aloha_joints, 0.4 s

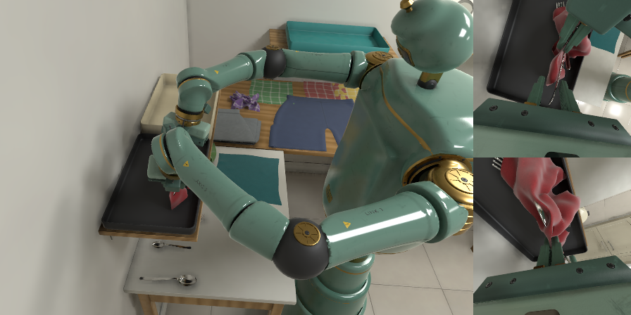R joints 93 5 -83 60 -122 95 127, 574 20 427, 18 23 -96, -97 21 -13, 2. L joints 92 29 -86 73 124 -84 -19, 575 99 424, 15 -41 -90, -99 -9 -13, 30. Torso joints 506. Base. Camera 428 645 1028, 0 -74 -68, -100 -4 5
[1.602, 0.501, -1.494, 1.283, 2.171, -1.466, -0.329, 0.27, 1.616, 0.094, -1.457, 1.040, -2.128, 1.657, 2.212, 0.02, 0.506, 0.000, 0.000, 0.000]

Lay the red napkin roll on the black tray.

[1.598, 0.501, -1.495, 1.284, 2.166, -1.462, -0.329, 0.27, 1.617, 0.094, -1.457, 1.040, -2.128, 1.657, 2.212, 0.00, 0.506, 0.000, 0.000, 0.000]
